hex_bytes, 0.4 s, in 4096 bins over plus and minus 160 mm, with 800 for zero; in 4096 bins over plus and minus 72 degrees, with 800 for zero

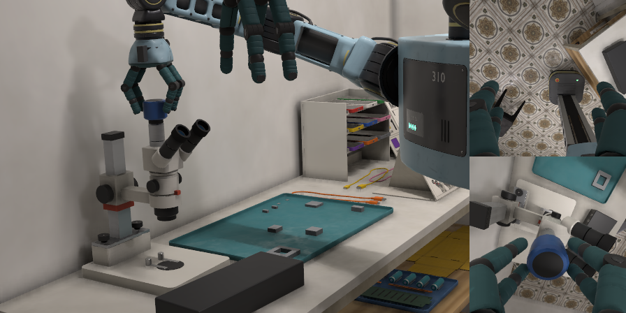R -171 207 1528, 1 100 0, 97 -1 -26, 47, tips 19 -31 131, 19 32 132, -19 32 131, -19 -31 131. L 21 82 913, 0 100 0, -28 0 96, 112, tips 19 66 131, 19 -66 131, -19 -66 131, -19 66 131. Base. Camera 567, -1 20 98, 100 5 0

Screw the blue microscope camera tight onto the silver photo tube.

8097FC7FF8147F784BB5480081E7F48007D57F48007CD7FB8008247F4800800800800800800000800800800800800800800800800800800800800800800
